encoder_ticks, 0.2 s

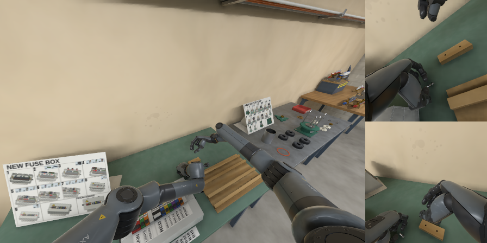R joints 39 44 -30 58 108 -60 -16, 651 -231 968, -26 66 -71, 93 37 0, 16, tips 17 31 124, 25 63 125, 6 63 124, -13 40 67. L joints 64 -11 -101 44 38 -70 116, 566 -147 847, 0 0 -100, -91 -41 0, 4, tips 17 -32 107, 25 -61 109, 6 -44 75, -13 -40 67. Torso joints 792. Base. Head -14 34. Camera 136 -22 1565, 80 -20 -56, -25 -97 0
2492,2544,1705,2709,3281,1362,1861,16,17,31,124,25,63,125,6,63,124,-13,40,67,2780,1928,894,2544,2485,1257,3371,4,17,-32,107,25,-61,109,6,-44,75,-13,-40,67,792,0,0,2048,1885,2439

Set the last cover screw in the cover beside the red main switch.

2492,2544,1705,2709,3281,1362,1861,16,17,30,124,25,63,124,6,64,125,-13,40,67,2778,1926,893,2539,2485,1259,3370,4,17,-32,107,25,-61,108,6,-44,75,-13,-40,67,792,0,0,2048,1885,2438
